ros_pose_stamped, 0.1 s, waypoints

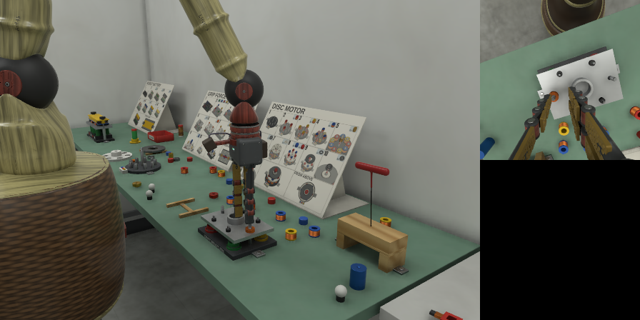R 452 -201 90, 1 0 -100, 15 99 0, 32. Base. Camera 98 -934 449, 40 87 -28, 91 -42 -1
pose: {position: {x: 0.4520, y: -0.2006, z: 0.0905}, orientation: {x: 0.075, y: 0.997, z: -0.001, w: 0.004}}
gripper: {position: 0.0322}
base: {forward: 0.0000, left: 0.0000, turn_left: 0.000}

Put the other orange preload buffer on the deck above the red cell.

pose: {position: {x: 0.4412, y: -0.1293, z: 0.1205}, orientation: {x: 0.074, y: 0.997, z: 0.001, w: 0.004}}
base: {forward: -0.0001, left: -0.0001, turn_left: 0.000}
